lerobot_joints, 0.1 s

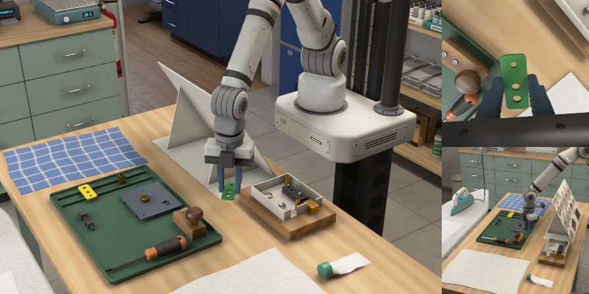R joints -26 35 102 0 42 -21, 551 240 135, 2 1 -100, -73 68 -1, 29. Torso joints 609. Base. Camera 1240 1313 933, -46 -75 -47, -84 54 -2
{"j1.pos": -25.9, "j2.pos": 35.4, "j3.pos": 101.6, "j4.pos": 0.0, "j5.pos": 41.8, "j6.pos": -21.3, "grip.pos": 27, "t1.pos": 609.4, "forward.pos": 0.0, "left.pos": 0.0, "turn_left.pos": 0.0}

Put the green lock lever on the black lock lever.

{"j1.pos": -30.6, "j2.pos": 30.1, "j3.pos": 111.9, "j4.pos": 0.3, "j5.pos": 37.4, "j6.pos": -32.3, "grip.pos": 19, "t1.pos": 609.4, "forward.pos": 0.0, "left.pos": 0.0, "turn_left.pos": 0.0}
